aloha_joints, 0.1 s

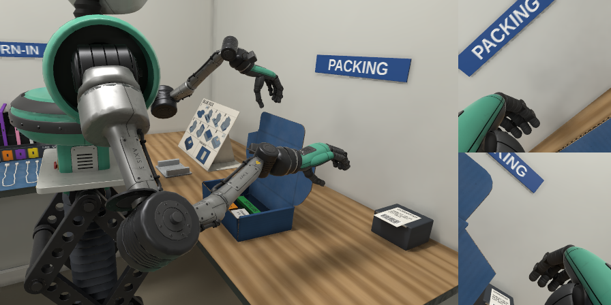R joints 4 47 -22 119 -23 -39 68, 546 -238 228, 71 0 -70, 70 0 71, 47, tips 15 16 124, 21 77 125, 4 78 125, -13 79 121, -27 80 110. L joints 56 24 -40 109 21 -95 43, 556 90 365, 24 0 -97, -97 1 -24, 48, tips 15 -16 125, 21 -80 126, 4 -78 125, -12 -80 122, -27 -81 109. Torso joints 371. Base. Camera -38 -843 524, 42 86 -30, 90 -42 4
[0.977, 0.418, -0.692, 1.895, 0.364, -1.663, 0.747, 0.50, 0.015, -0.016, 0.125, 0.021, -0.080, 0.126, 0.004, -0.078, 0.125, -0.012, -0.080, 0.122, -0.027, -0.081, 0.109, 0.076, 0.814, -0.386, 2.072, -0.405, -0.677, 1.181, 0.48, 0.015, 0.016, 0.124, 0.021, 0.077, 0.125, 0.004, 0.078, 0.125, -0.013, 0.079, 0.121, -0.027, 0.080, 0.110, 0.371, 0.000, 0.000, 0.000]

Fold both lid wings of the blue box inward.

[0.983, 0.406, -0.695, 1.864, 0.347, -1.629, 0.747, 0.45, 0.015, -0.019, 0.125, 0.021, -0.076, 0.125, 0.004, -0.076, 0.125, -0.012, -0.076, 0.122, -0.027, -0.078, 0.109, 0.072, 0.798, -0.365, 2.053, -0.452, -0.639, 1.201, 0.49, 0.015, 0.015, 0.124, 0.021, 0.077, 0.125, 0.004, 0.077, 0.125, -0.013, 0.079, 0.121, -0.027, 0.080, 0.110, 0.371, 0.000, 0.000, 0.000]
